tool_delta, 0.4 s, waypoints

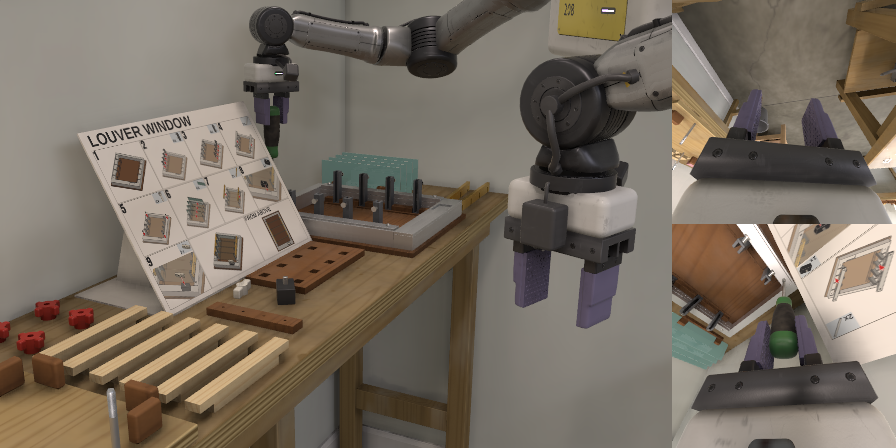R -126 221 1494, -2 100 -2, -81 -2 -59, 29. L 198 253 626, 0 100 -1, 66 0 -75, 52. Base. Camera 453, 0 28 96, 100 0 0

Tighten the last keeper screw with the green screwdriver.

R499502504499500585491 L499500499 B500500500
